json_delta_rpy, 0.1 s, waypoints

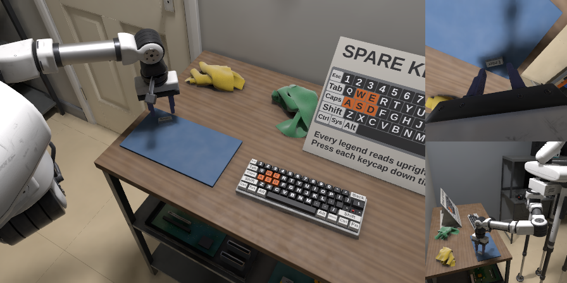R 704 97 866, 5 4 -100, -63 78 0, 45. Base. Camera 131 -406 1571, 56 34 -75, 46 -88 -5

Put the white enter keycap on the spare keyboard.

{"arm": {"position": {"x": 0.6, "y": -0.3, "z": -3.4}, "rotation": {"roll": 0.1, "pitch": -0.1, "yaw": -0.1}}, "base": {"forward": 0.5, "left": -0.4, "turn_left": 0.0}}
